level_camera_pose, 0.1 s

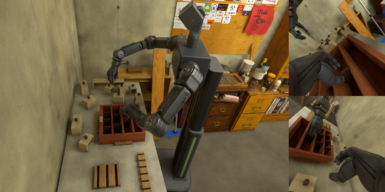R -158 837 1246, 0 100 0, -38 -1 -92, 30, tips 13 18 105, 20 61 105, 5 61 105, -8 34 55, -18 33 50. L -40 971 1008, -6 100 7, 24 8 -97, 26, tips 12 -20 105, 20 -59 105, 5 -59 105, -8 -34 55, -18 -33 49. Base. Camera 1068, 5 61 79, 100 -9 0
R461709562500600500462499408030t500500500i500500500m500500500r500500500l500500500 L490743502494600507524508403026t500500500i500500500m500500500r500500500l500500500 B500500500

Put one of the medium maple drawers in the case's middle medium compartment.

R461709562500600500462500408030t500499500m501500500r500500499 L490731502494600507524508403026
